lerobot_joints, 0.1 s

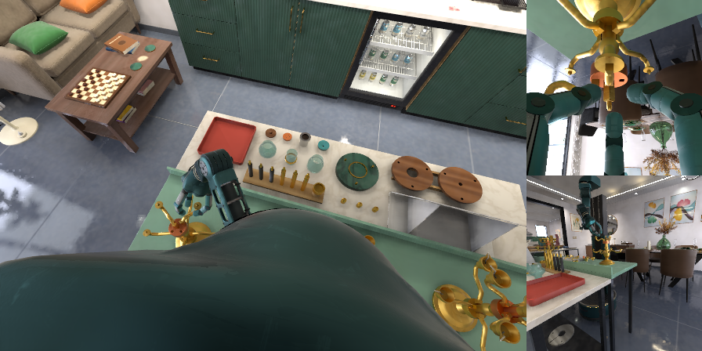R joints -40 7 111 24 -91 -154, 252 310 1032, -55 27 -79, -75 -58 33, 28, tips 0 -24 153, 20 12 153, -18 10 153. Torso joints 844. Base. Camera 91 18 1719, 44 13 -89, 28 -96 0
{"j1.pos": -40.0, "j2.pos": 6.8, "j3.pos": 111.4, "j4.pos": 23.9, "j5.pos": -91.4, "j6.pos": -154.1, "grip.pos": 19, "thumb_x.pos": 0.0, "thumb_y.pos": -23.6, "thumb_z.pos": 152.6, "index_x.pos": 20.2, "index_y.pos": 11.7, "index_z.pos": 152.7, "middle_x.pos": -17.6, "middle_y.pos": 10.1, "middle_z.pos": 152.7, "t1.pos": 844.2, "forward.pos": 0.0, "left.pos": 0.0, "turn_left.pos": 0.0}

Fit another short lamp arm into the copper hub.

{"j1.pos": -40.0, "j2.pos": 7.1, "j3.pos": 112.3, "j4.pos": 23.9, "j5.pos": -92.4, "j6.pos": -153.6, "grip.pos": 17, "thumb_x.pos": 0.0, "thumb_y.pos": -21.6, "thumb_z.pos": 151.6, "index_x.pos": 18.2, "index_y.pos": 10.7, "index_z.pos": 151.7, "middle_x.pos": -16.6, "middle_y.pos": 9.1, "middle_z.pos": 151.7, "t1.pos": 844.2, "forward.pos": 0.0, "left.pos": 0.0, "turn_left.pos": 0.0}
